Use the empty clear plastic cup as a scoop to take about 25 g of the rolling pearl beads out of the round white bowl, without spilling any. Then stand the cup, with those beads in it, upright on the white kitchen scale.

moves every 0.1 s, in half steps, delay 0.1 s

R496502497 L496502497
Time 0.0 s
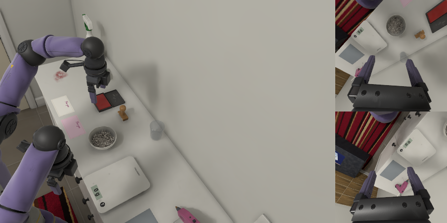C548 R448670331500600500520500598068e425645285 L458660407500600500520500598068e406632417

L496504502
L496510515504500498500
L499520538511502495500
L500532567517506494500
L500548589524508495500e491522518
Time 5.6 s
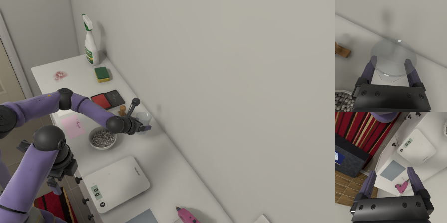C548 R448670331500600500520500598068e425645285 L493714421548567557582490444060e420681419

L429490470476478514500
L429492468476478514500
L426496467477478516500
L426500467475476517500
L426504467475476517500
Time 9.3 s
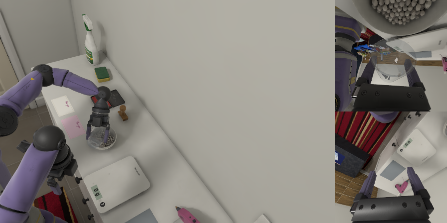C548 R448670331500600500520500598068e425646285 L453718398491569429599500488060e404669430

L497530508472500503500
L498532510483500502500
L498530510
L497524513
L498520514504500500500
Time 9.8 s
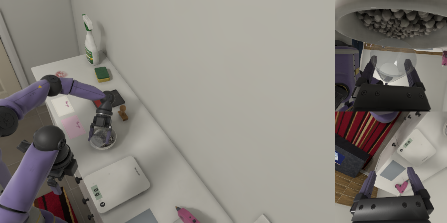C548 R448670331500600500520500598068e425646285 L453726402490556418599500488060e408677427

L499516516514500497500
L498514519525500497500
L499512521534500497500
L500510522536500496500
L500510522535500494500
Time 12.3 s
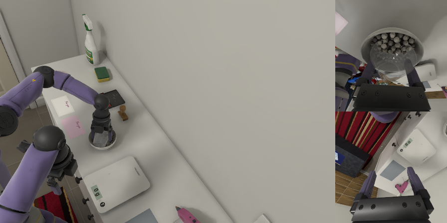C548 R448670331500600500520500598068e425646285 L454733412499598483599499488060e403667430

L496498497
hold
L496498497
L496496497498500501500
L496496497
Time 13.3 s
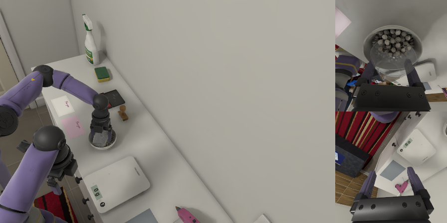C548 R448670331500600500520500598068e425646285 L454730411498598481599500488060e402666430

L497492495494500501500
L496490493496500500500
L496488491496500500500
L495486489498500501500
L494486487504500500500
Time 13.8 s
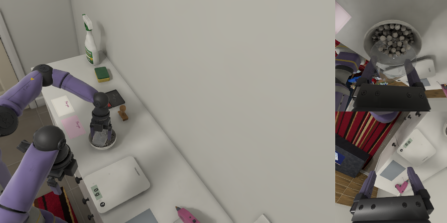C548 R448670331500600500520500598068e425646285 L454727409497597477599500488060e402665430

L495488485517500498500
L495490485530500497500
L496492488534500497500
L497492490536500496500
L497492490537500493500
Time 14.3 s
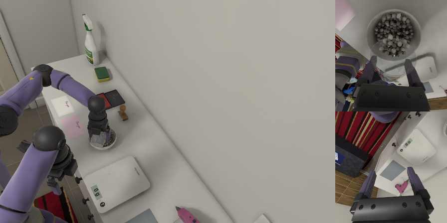C548 R448670331500600500520500598068e425646285 L454724406500600503599500488060e404667430

L496492493537500493500
L496494496536500496500e530526488
L496494496537500497500
L497494495537500497500
L496496497534500497500
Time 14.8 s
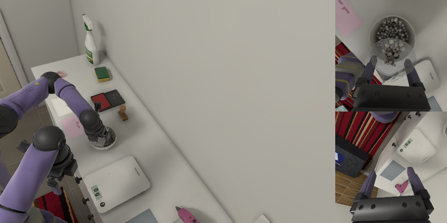C548 R448670331500600500520500598068e425646285 L454721405504594534599500488060e411675426

L497498499521500497500
hold
hold
hold
hold
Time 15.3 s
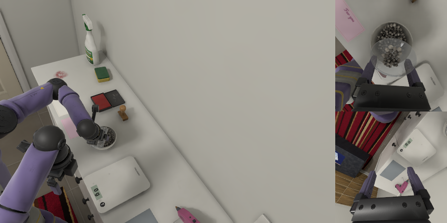C548 R448670331500600500520500598068e425646285 L454721405506589545599500488060e413677425

hold
hold
hold
hold
hold
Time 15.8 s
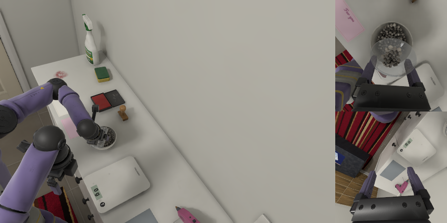C548 R448670331500600500520500598068e425646285 L454721405506589545599500488060e413677425

L498500496502502499500
L504498494504514494500
L510494488505526488500
L514494484506532486500
L515494481508534485500
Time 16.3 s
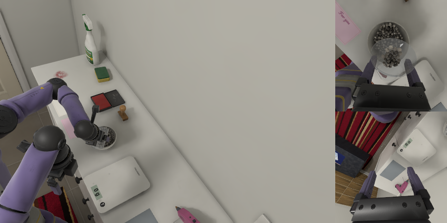C548 R448670331500600500520500598068e425646285 L456720403517587547597495474060e412677425

L515494481508534485500
L516494479506534486500
L518496478506534486500
L518496478506532486500
L517496476506532486500
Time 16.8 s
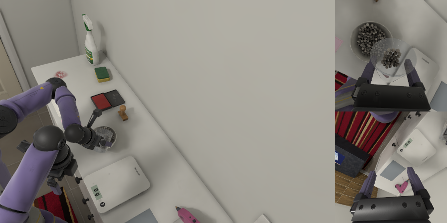C548 R448670331500600500520500598068e425646285 L462718397545579542580485442060e412677426

L516498474505534484500
L518498473505534484500
L518498473506534486500
L518498473506534486500
L518500473508534485500
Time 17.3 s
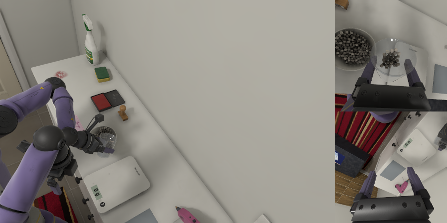C548 R448670331500600500520500598068e425646285 L467717391565570529557480421060e410677426

L518502473508534485500
L517502471506532486500
L515502472506532486500
L515502472506534486500
L515502472506534486500
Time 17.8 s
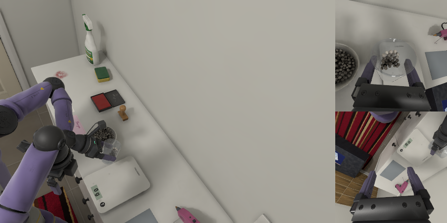C548 R448670331500600500520500598068e425646285 L473717383582557508523480405060e409677427

L515504472505534484500
L514504473505534484500
L513506476506534486500
L513508476506534486500
L510508475506532486500
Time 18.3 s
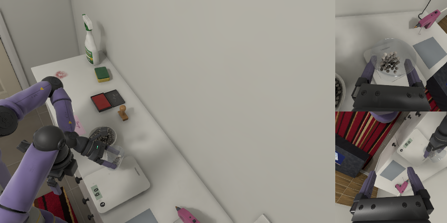C548 R448670331500600500520500598068e425646285 L478718376588545483489486402060e407677427

L508508476506532486500
L509510478506534486500
L508510480506534486500
L506510481506532486500
L508516480505530487500
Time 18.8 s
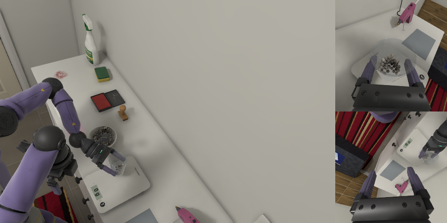C548 R448670331500600500520500598068e425646285 L481721370584535458457496410060e408679427

L505526479505526488500
L503532487504514494500
L501534493
L500530496
L497522499
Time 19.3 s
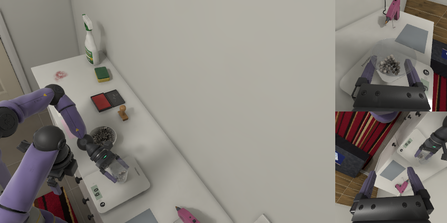C548 R448670331500600500520500598068e425646285 L482729366580532449446500416060e409687424

L496512502
L498504501500500500514
hold
hold
hold
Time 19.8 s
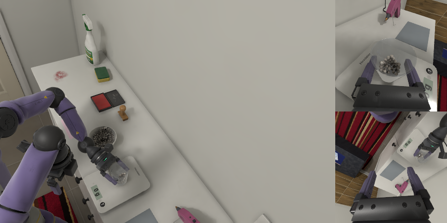C548 R448670331500600500520500598068e425646285 L482730367580532449446500416068e409688424

hold
hold
hold
hold
hold
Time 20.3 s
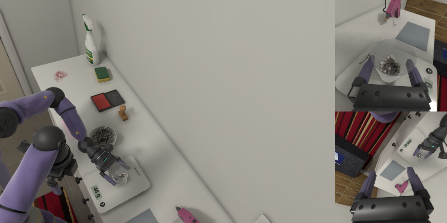C548 R448670331500600500520500598068e425646285 L482730367580532449446500416068e409687424

hold
hold
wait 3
L497502499502500499460
L497502499502500499460
L498502501500500500460
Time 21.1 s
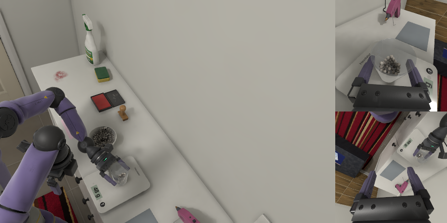C548 R448670331500600500520500598068e425646285 L482730366580532449446500416061e409687424

L498502501500500500460
L497502499500500500490
L497502499500500500490
L497502499500500500490
Le493508499
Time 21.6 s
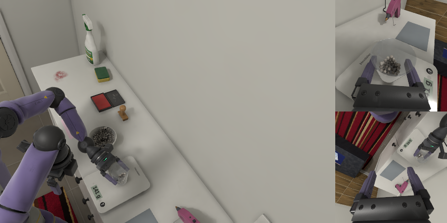C548 R448670331500600500520500598068e425646285 L482730366580532449446500416060e409687424

Le486518498
Le483522497
Le482522495
Le487520495
Le489516496
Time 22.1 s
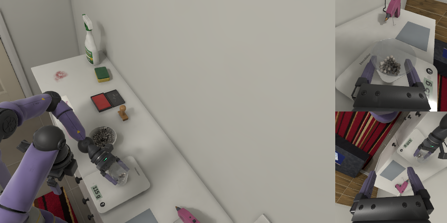C548 R448670331500600500520500598068e425646285 L482730367580532449446500416060e404694423

Le491514495
hold
Le494510496
L497500499
Le493510495
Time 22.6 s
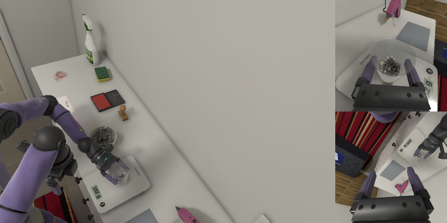C548 R448670331500600500520500598068e425646285 L482730367580532449446500416060e401698422

hold
Le495510494
hold
Le495512494
L494484505503502501500
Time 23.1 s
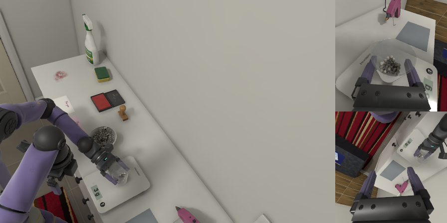C548 R448670331500600500520500598068e425645285 L482730367580533449446500416060e398702419

L487458515507506505500
L481448525512510512500
L474458533518512518500
L467468545520514519500
L462472554521514521500
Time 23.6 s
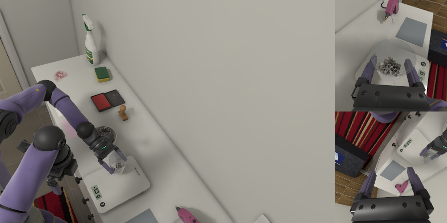C548 R448670331500600500520500598068e425645285 L478719375570548447438504421060e402674430

L454476561522516522500
L451478573522514522500
L450484574521514521500e508378458
L450490576521514521500
L450496580522514522500
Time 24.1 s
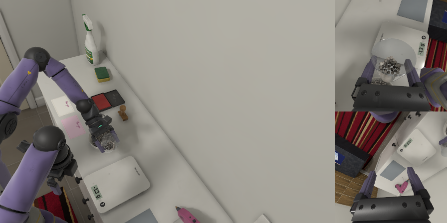C548 R448670331500600500520500598068e425645285 L465713396549572451426505433060e404639423

L450500580522514522500
L451504578521514521500
L450510578521514521500
L450514580524514522500
L453516577524514522500
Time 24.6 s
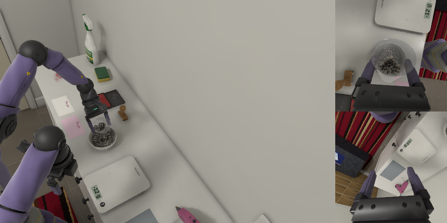C548 R448670331500600500520500598068e425645285 L452715418528588462417502444060e408631416

L465512555518510518500
L481506525
hold
hold
hold
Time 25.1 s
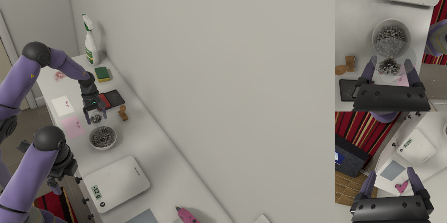C548 R448670331500600500520500598068e425645285 L449716423521592466415500447060e410632415

hold
hold
hold
hold
L493506504515500508500
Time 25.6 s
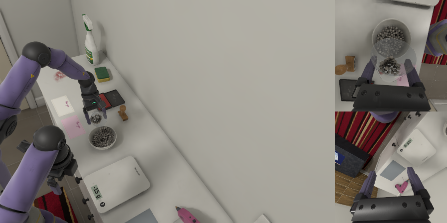C548 R448670331500600500520500598068e425645285 L449717424520592468416500446060e410632415

L488510508528500515500
L490510507532502520500
L492508506530500521500e538490459
L492508506532500520500e532494462
L492508506532500520500e531496464
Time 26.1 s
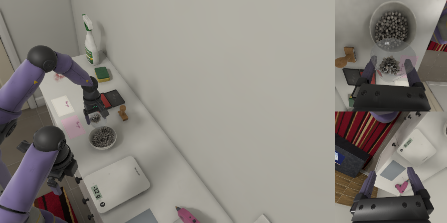C548 R448670331500600500520500598068e425646285 L447719426502600497415500447060e419628405

L493508504530500521500e523500475
L494508501530500521500e516506488
L496508500532500520500e517510489
L497510499534500519500e522514489
L499514498533500517500e528522488
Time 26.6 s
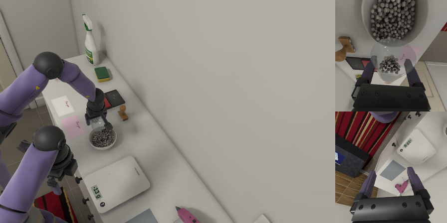C548 R448670331500600500520500598068e425645285 L447721426484596524415499447060e425630401

L501516497533500517500e532530489
L502520495531500518500e535538489
L503522492531500518500e535544489
L502516490531500518500e532544489
L503510487531500518500e530544488
